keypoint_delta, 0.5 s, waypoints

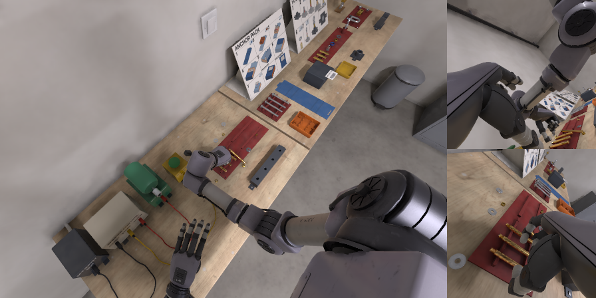R -24 819 357, 0 100 0, 64 0 77, 25, tips 15 19 108, 23 73 110, 5 43 74, -11 40 66, -27 38 60. L -64 675 41, 28 43 86, -13 91 -40, 96, tips 15 12 123, 26 -105 124, 5 -106 125, -16 -106 122, -40 -102 103. Base. Head -52 63. Camera 1669, 0 89 45, 100 0 0

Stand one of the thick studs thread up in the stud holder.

R500500500506500507494500493t500505500i499491500m500500500r500501499l500499500 L501499500499502499497502501t500500500 B500500500
